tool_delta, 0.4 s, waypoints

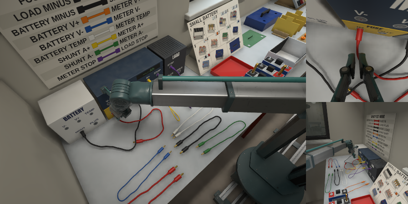R -192 615 397, -28 94 21, 64 1 77, 7. Base. Camera 700, -5 80 60, 100 6 0

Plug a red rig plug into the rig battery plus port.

R416494472523500442498 B500500500
